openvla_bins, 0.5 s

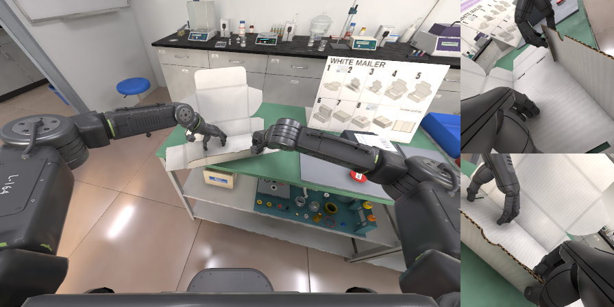R 101 -13 584, -2 61 80, -24 -78 58, 6, tips 14 30 103, 17 47 105, 4 49 104, -10 44 103, -23 46 92. L -65 -31 641, 0 66 75, -93 28 -25, 63, tips 12 -2 105, 17 -76 106, 3 -79 105, -10 -80 102, -23 -79 90. Base. Head 0 48. Camera 1271, 0 -67 -74

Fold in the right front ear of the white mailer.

140 130 130 129 123 124 24 127 124 130 129 133 130 128 130 128 128 130 128 128 129 128 128 128 128 128 128 128 204 128 128 128 128 128 128 128 128 128 128 128 128 128 128 128 128 128 128 128 128
